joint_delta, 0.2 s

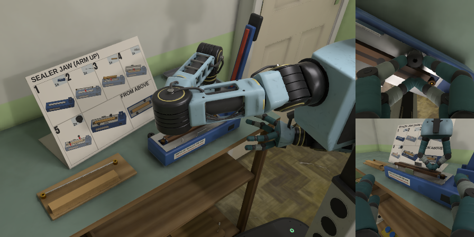R joints -29 11 -65 118 -67 -8 135, 206 196 92, 56 83 -2, 83 -56 1, 112, tips 19 -66 131, 19 66 131, -19 66 131, -19 -66 131. L joints 39 82 -45 133 -98 91 1, 345 295 85, -1 0 -100, 67 -74 0, 19, tips 18 18 130, 19 -18 131, -19 -6 127, -19 6 127. Torso joints 653. Base. Camera -430 750 757, 71 -33 -62, -39 -92 4

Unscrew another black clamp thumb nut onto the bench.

R497498502498497504501500t500500500i500500500m500500500r500500500 L517484485492491504719485t500484494i499524489m500512494r500488494 T501 B500500500
